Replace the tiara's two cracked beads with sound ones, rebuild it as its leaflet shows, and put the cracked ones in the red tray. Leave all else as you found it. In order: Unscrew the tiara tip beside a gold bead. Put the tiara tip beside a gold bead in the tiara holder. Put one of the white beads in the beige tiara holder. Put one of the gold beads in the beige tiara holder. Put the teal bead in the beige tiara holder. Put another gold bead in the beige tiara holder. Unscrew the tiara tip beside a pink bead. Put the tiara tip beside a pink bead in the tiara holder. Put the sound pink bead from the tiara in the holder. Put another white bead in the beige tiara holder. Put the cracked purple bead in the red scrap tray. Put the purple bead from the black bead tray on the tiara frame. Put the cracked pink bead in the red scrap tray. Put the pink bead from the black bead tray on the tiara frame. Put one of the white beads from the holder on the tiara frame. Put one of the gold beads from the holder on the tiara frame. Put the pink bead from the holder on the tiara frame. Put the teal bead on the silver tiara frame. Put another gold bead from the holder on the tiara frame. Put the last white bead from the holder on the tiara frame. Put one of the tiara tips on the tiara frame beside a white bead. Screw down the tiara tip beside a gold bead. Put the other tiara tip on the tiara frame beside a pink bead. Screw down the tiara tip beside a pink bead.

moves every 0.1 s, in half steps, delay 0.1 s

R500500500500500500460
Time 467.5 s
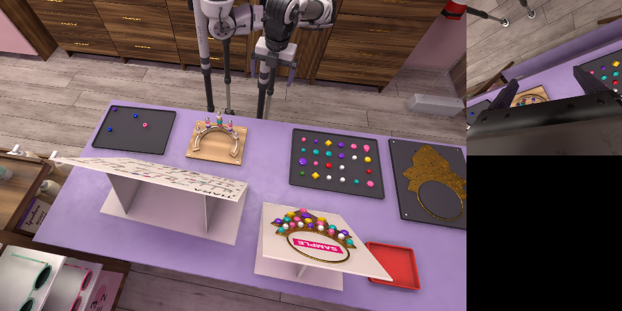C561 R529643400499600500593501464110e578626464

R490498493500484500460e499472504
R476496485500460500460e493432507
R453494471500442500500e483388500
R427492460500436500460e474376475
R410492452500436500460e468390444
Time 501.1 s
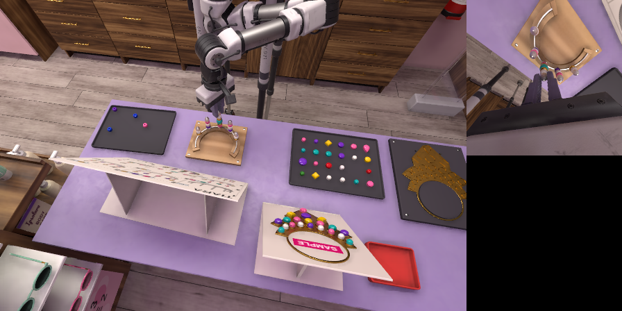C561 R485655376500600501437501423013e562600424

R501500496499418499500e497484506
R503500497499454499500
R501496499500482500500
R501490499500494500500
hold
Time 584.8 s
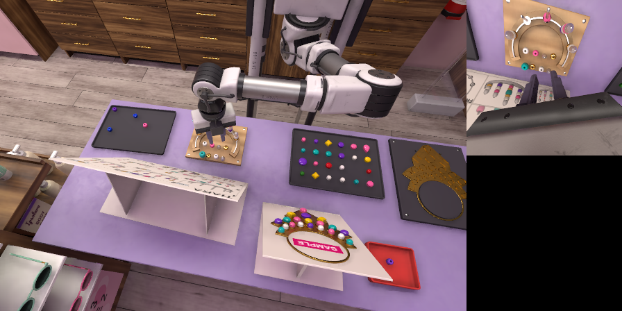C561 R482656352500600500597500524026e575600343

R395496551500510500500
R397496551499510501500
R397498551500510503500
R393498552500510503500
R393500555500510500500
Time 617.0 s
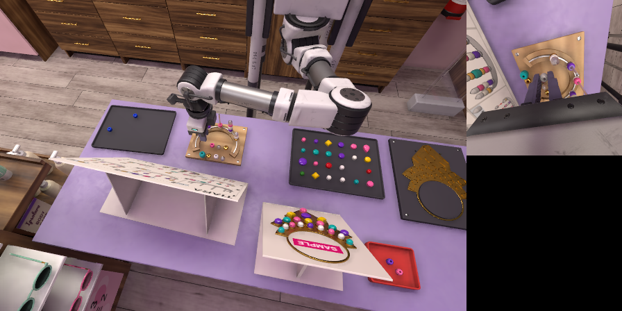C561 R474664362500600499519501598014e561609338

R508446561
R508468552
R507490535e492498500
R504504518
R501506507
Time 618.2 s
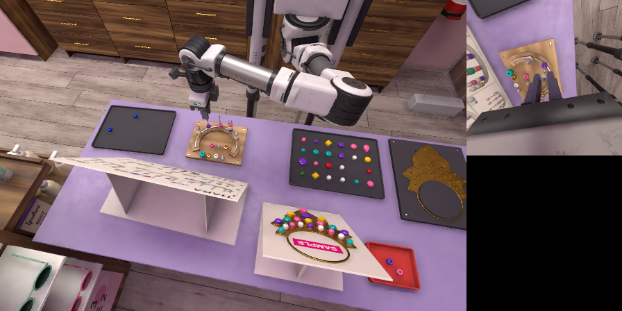C561 R476656375500600499519501598014e559603340

R499520501
R500516500
R501516501
R503526500
R503536500
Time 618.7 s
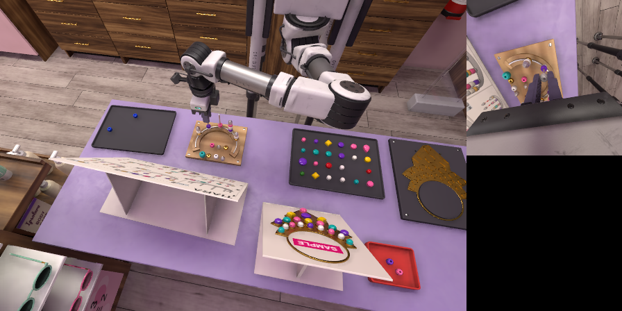C561 R476661375500600499519501598014e559605339

R503538500
R501532501500500500514
R501520501500500500512
R500510500
hold
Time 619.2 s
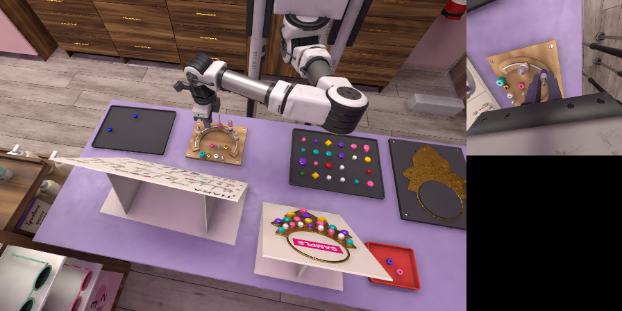C561 R476668375500600499519501598014e559608338

hold
hold
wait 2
R499468501
R501440501
R514440489
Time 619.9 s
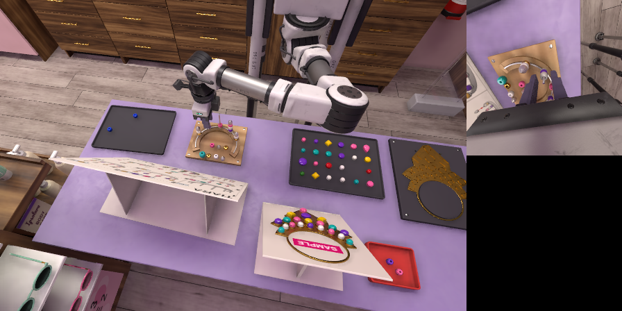C561 R476664375500600499519501598026e559607339

R527464470
R540492447
R550512432
R553532426
R546546430
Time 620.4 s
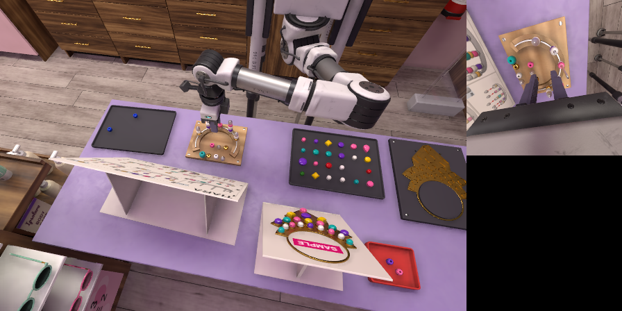C561 R485660364500600499519501598026e570606340

R532552450
R521550473
R511536491
R506522497
hold
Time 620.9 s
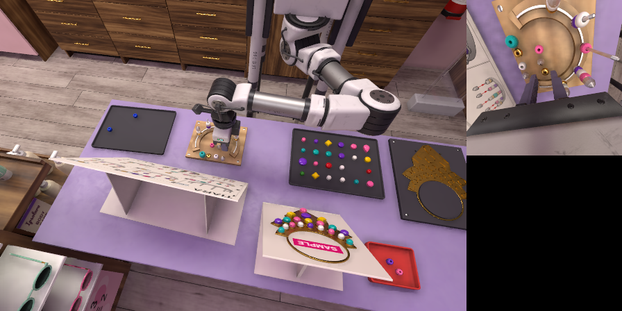C561 R492671355500600500519500598026e581614341

R500502500
hold
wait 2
R500510503
R500518506
R497520506
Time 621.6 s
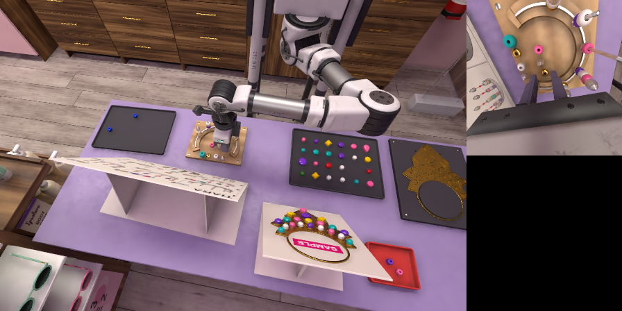C561 R492673355500600499519501598026e581614341

R496516504500500500483
R497512503
hold
hold
hold
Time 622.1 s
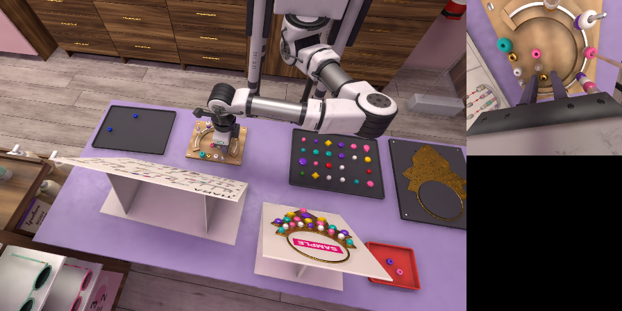C561 R491676356500600499519501598019e580616341

hold
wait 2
R500488500
R500472500
R499446504
R496426513
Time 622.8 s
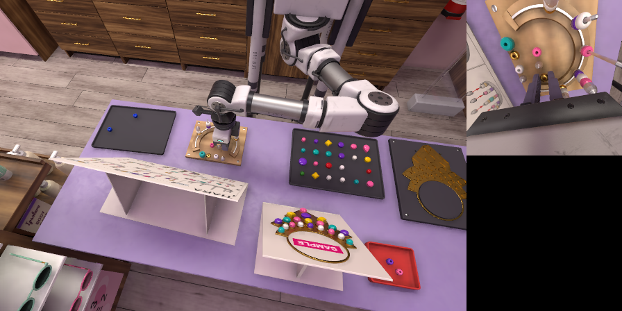C561 R491672356500600499519501598016e580615341

R495416528e484464504
R492420545e479462504
R485430561
R480442570
R481458562
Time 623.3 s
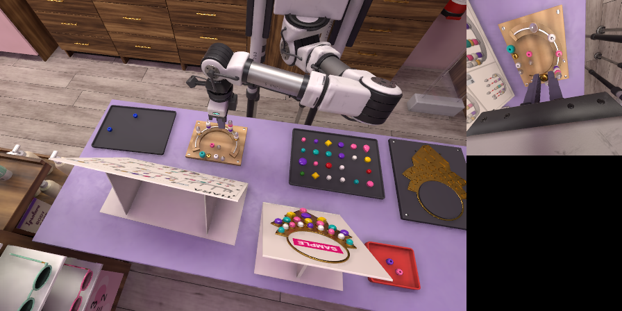C561 R489652366500600499519501598016e576605342

R488476550
R493494530
R496504516
R499506504
hold
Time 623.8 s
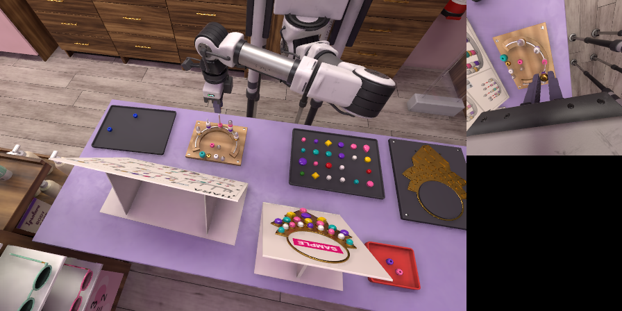C561 R486649376500600499519501598016e570599343

hold
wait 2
R499510501
R497520503
R497524503
R500522503
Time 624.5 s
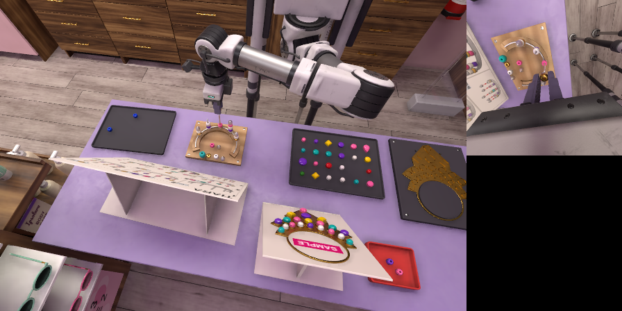C561 R486651376500600499519501598016e570600342

R500518500
R499516499
R500524500
R501536501
R501548501
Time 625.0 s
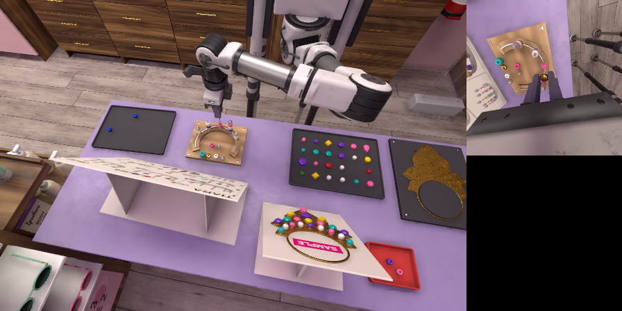C561 R486656376500600499519501598016e569602341

R500554503
R499546501
R500532500500500500514
R500516500500500500510
R501508501
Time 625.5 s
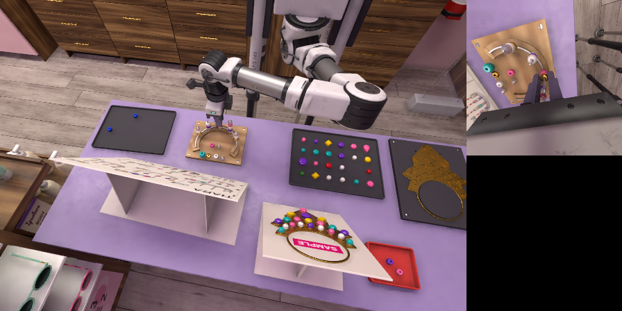C561 R486667376500600499519501598016e569606340

hold
hold
hold
hold
hold
R499482499
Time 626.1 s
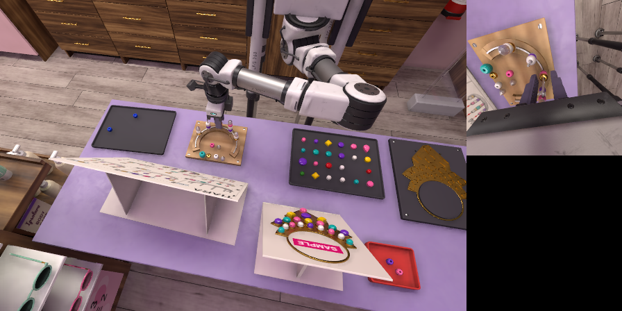C561 R486668376500600499519501598026e569607340

R499460496
R499436499
R497424500
R494430492
R491450477
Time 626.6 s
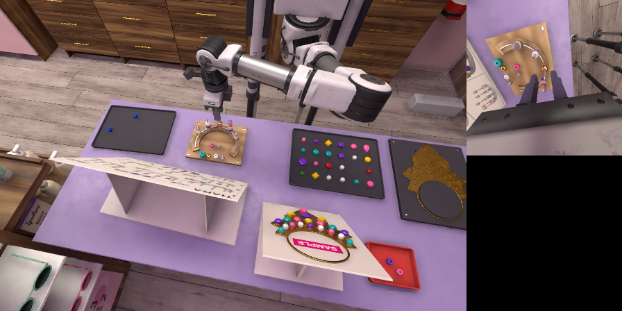C561 R486655376500600499519501598026e569602342

R485492458
R480530444
R478562437
R479574438
R484572454e494546486
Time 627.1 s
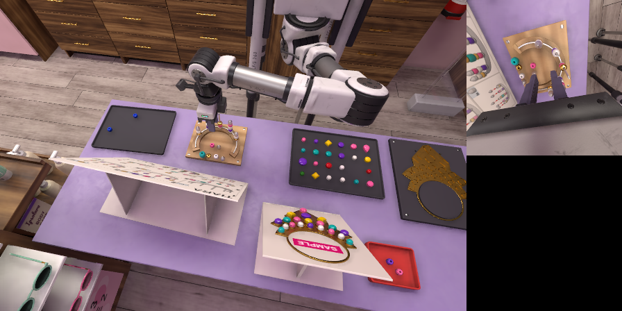C561 R481659364500600500519500598026e569604341

R488560469
R494542483
R499524493
R501510499
R500504500
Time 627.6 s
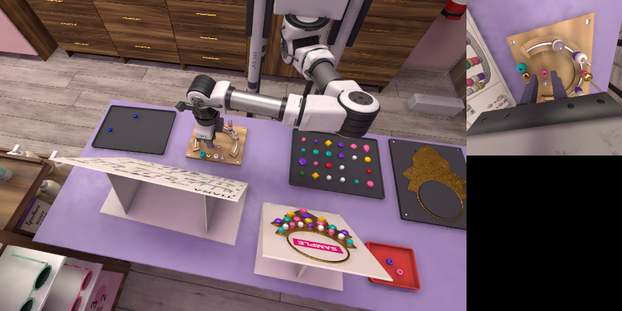C561 R479671358500600499519501598026e567612338

hold
hold
hold
R501510501
R501522501
R501526501
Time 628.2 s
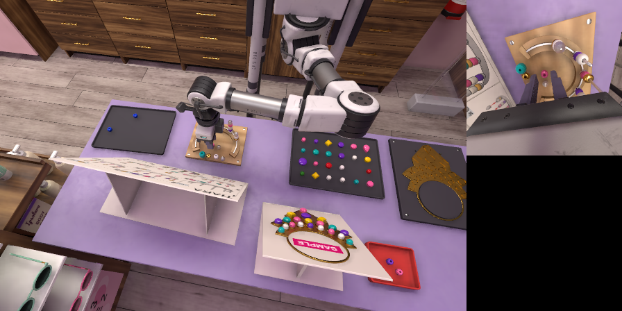C561 R480672358500600499519501598026e568612338

R501520501500500500483
R500512500
R499506501
hold
hold
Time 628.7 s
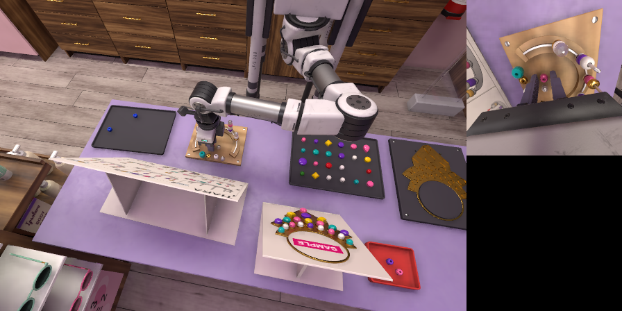C561 R480676358500600499519501598016e568614338

hold
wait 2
R501488499
R501472501
R499444510
R493424524
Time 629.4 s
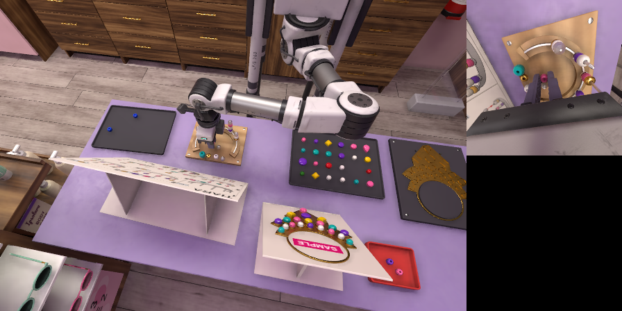C561 R480672358500600499519501598015e568613338

R488416544
R488424561
R488444564
R489468554
R492490537
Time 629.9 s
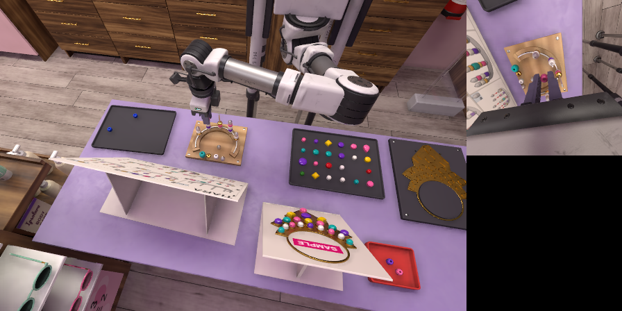C561 R477654371500600499519501598015e562602340

R495504520
hold
R499504501
hold
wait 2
R500510503
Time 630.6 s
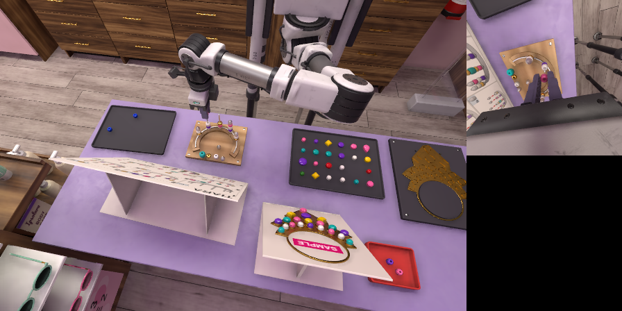C561 R476654375500600499519501598015e559601341

R500520503
R499526501
R500522500
R500518500
R500516500
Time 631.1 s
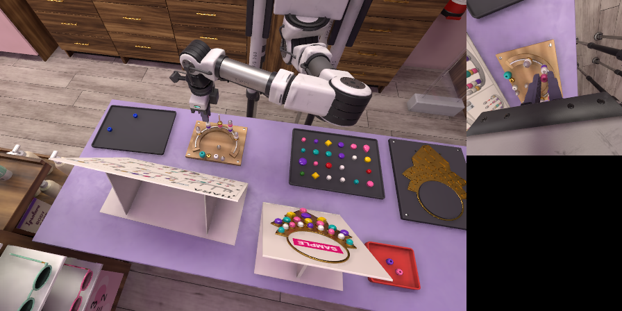C561 R476659375500600499519501598015e559603340

R499518501
R499520501
R500520500
R500516500501500501514
R500510500501500501511
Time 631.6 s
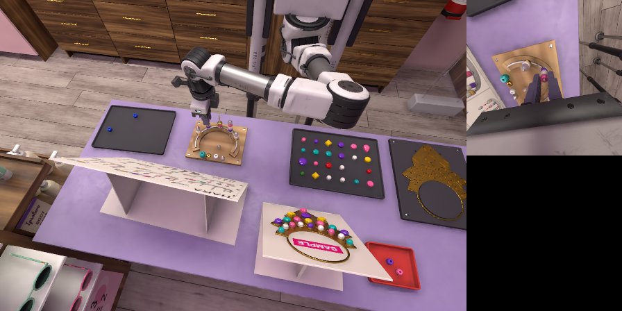C561 R476664375500600499519501598015e559604339

hold
hold
hold
hold
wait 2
R500480500
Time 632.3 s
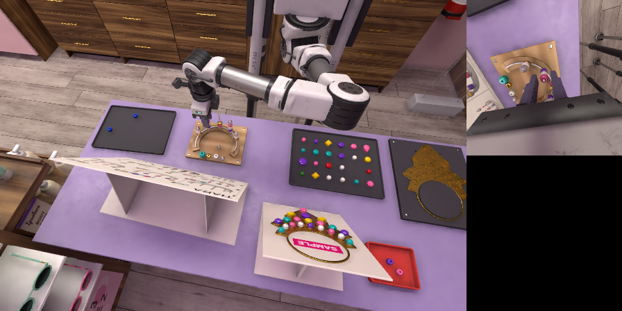C561 R476665375500600499519501598026e559605339

R500460497500500500505
R498458482
R494470463
R488488435
R483504417
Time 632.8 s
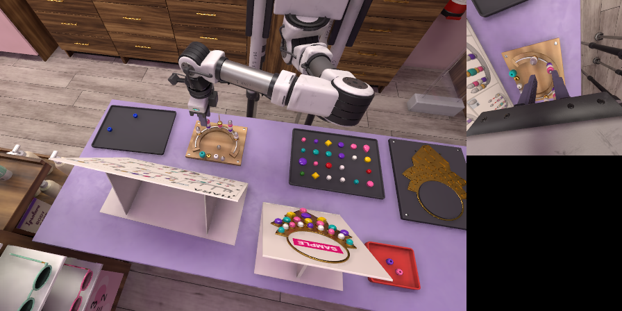C561 R475657370500600500519501598031e560603340

R485526407
R488540412
R492546436
R495542462
R497532486
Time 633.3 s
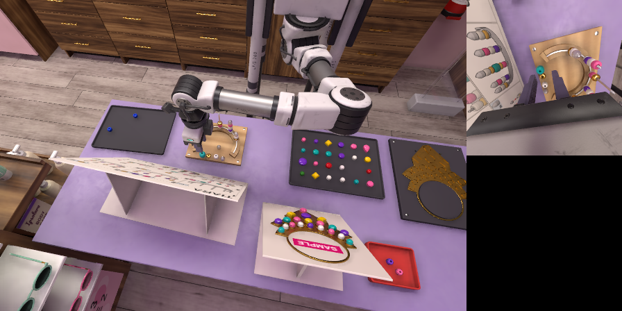C561 R472665350500600500519500598031e562609338

R499522496
hold
hold
hold
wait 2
R501516499e497514497
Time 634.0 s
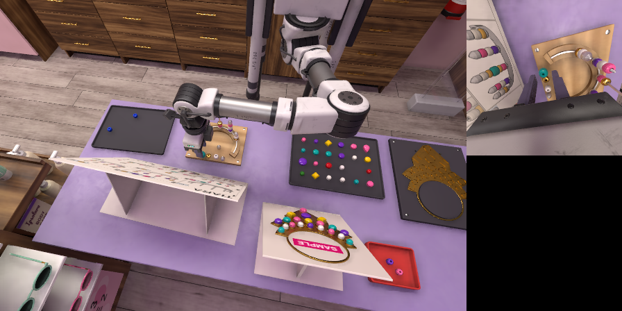C561 R472669349500600500519501598031e561611338

R503530494
R503534494
R501526499500500500481
R500516500
R499508499
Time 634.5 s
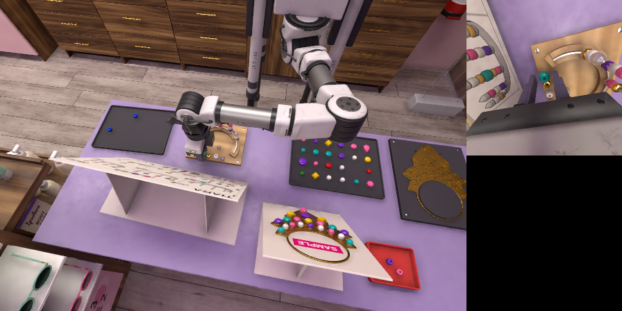C561 R472675348500600500519500598031e562615337

hold
hold
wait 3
R501488499
R501470501
R504440513
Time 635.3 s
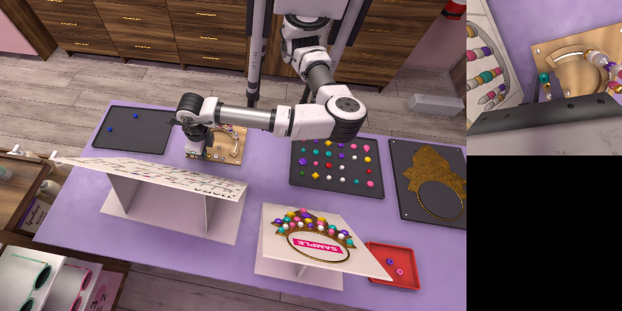C561 R472675348500600500519500598020e562615337

R510418530
R525412549
R539420566
R548432580
R549442590
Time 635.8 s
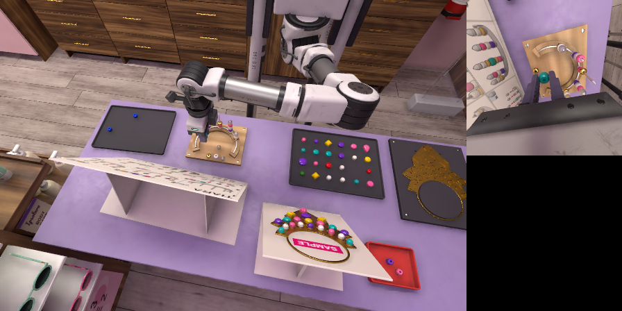C561 R477656357499600499519501598020e565605340

R545460583
R536478566
R522498541
R510508521
R503510508
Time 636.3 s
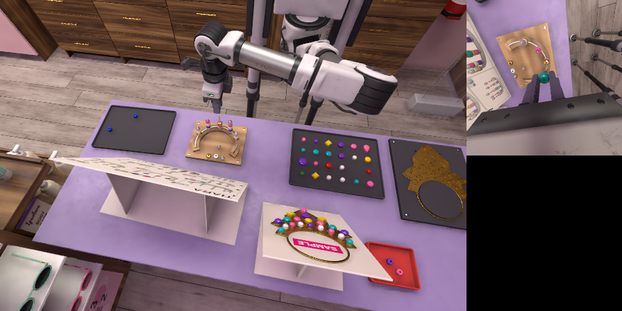C561 R486647375500600499519501598020e571598343

hold
hold
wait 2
R499510499
R497520497
R496524499
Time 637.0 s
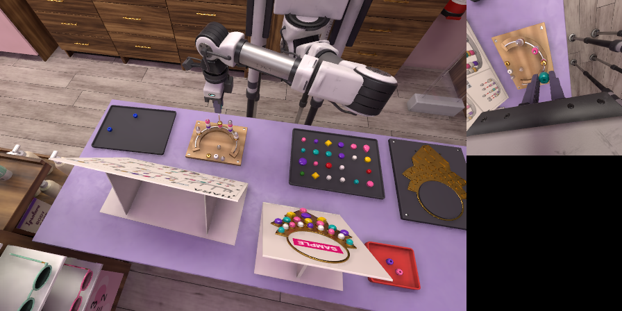C561 R487649376500600500519501598020e570599343

R497522500
R500518500
R500516500
R499522501e497514494
R497530503e493518493
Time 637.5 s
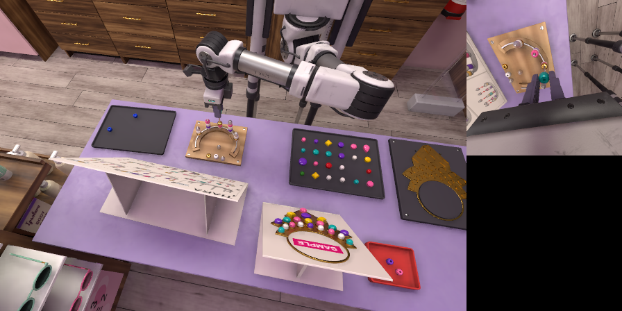C561 R486654376500600499519501598020e570601342

R499540501
R500544500
R500536500
R497524500500500500514
R497512500500500500511
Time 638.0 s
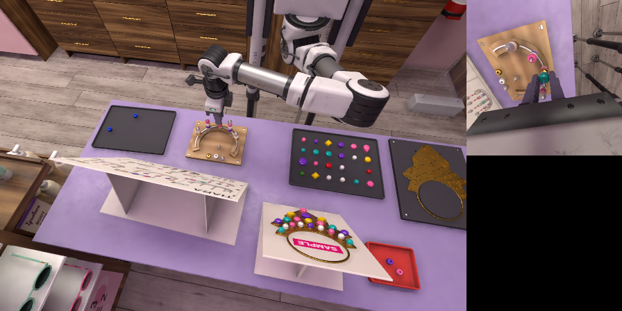C561 R486664376500600500519500598020e569605340

R497506500
hold
hold
hold
hold
hold
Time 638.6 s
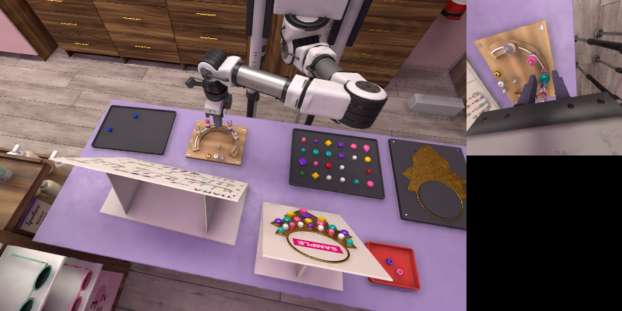C561 R486665376500600500519500598031e569606340

R500486500
R500468500
R501446499
R501436496500500500495
R494446483
R490466465
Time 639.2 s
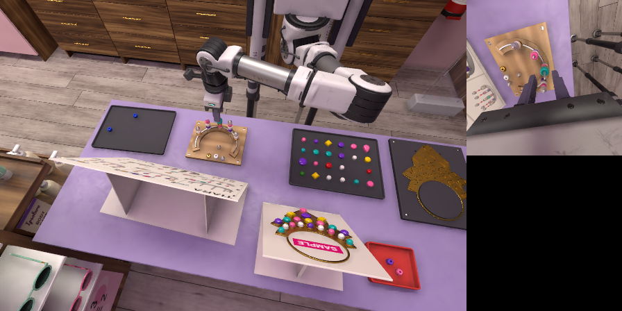C561 R486656376500600500519500598031e570602342

R482498435500500500505
R476526413
R473552404
R472566411499500499500
R478572431
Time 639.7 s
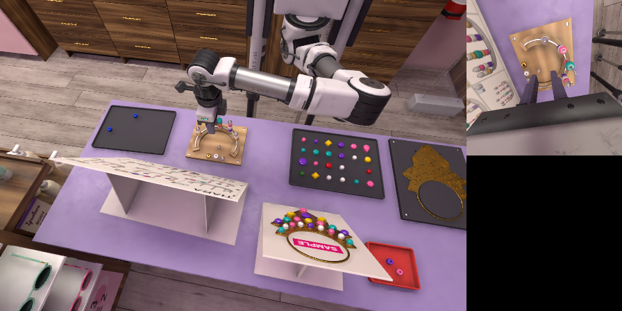C561 R481657359500600500519500598026e570605341

R484568454
R493552476
R496532490
hold
R500504500
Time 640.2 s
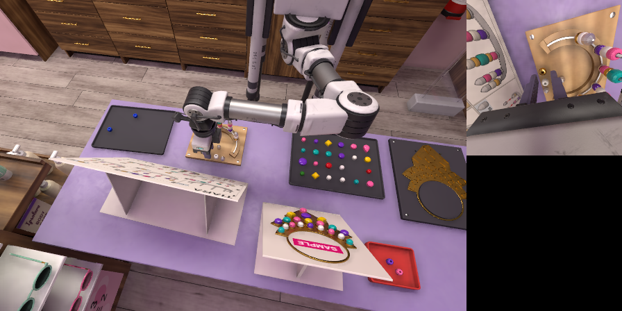C561 R478671348501600500519500598026e567612338

hold
hold
hold
R496508499
R493518496
R494522497
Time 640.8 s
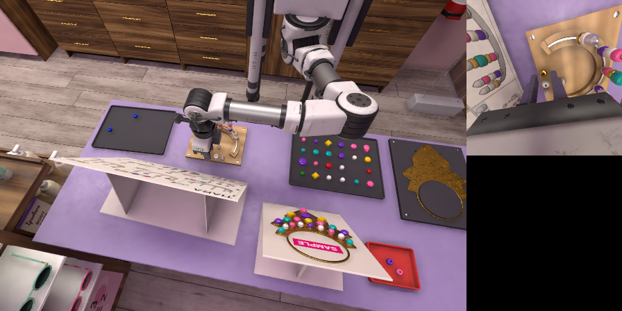C561 R477672348500600499519501598026e567613338

R500518500500500500483
R501510501
R500506500
hold
hold
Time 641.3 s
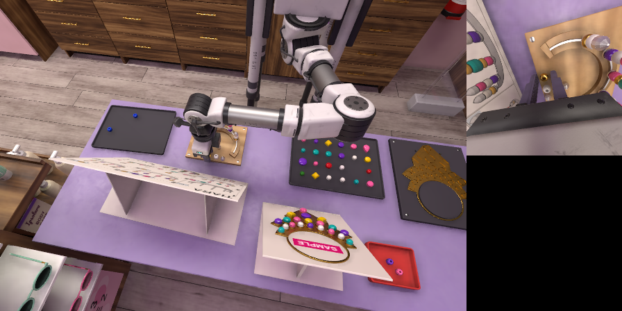C561 R477676348500600499519501598020e566615338

hold
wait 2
R500486500
R500470503
R503444511
R507424524e504470507
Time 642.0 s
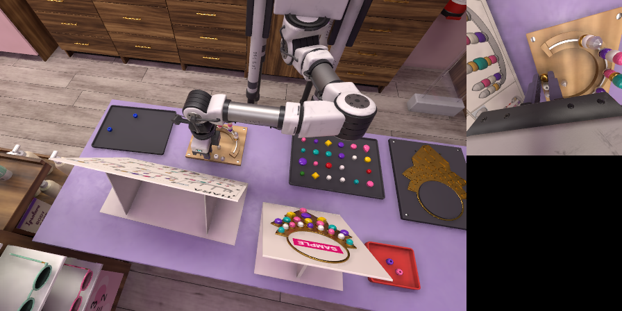C561 R477672348500600499519501598016e566613338

R516416546
R526424568
R531434583
R531444586
R528462580
